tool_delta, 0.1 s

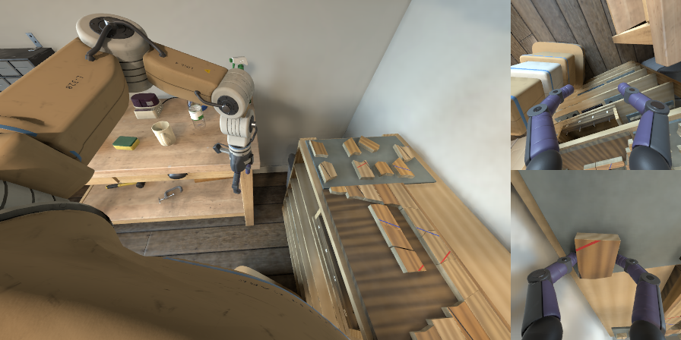R 776 578 -136, 4 98 21, -98 0 19, 54, tips 0 -35 146, 0 36 147. L -43 474 339, 0 100 0, 33 0 94, 68, tips 0 43 146, 0 -42 146. Base. Camera 604, 0 78 63, 100 0 0

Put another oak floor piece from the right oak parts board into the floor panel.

R500500500500500500482t500516496i500476494 L500500500500500500499t500500500i500500500 B500500500
